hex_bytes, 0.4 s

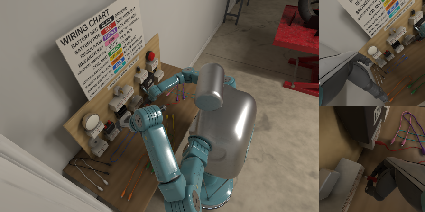R -181 1079 877, -67 72 -18, 43 57 70, 2, tips 18 34 106, 18 57 108, 6 44 66. L -147 644 381, 0 100 0, 87 0 -49, 96, tips 15 12 123, 21 -106 124, 4 -106 125. Base. Camera 1927, -5 78 62, 100 6 0

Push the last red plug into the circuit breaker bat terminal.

8368038377F57FA83EFFF7FC8257F38077E07F18007FF7E3800800800800800800000800800800800800800800800800800800800
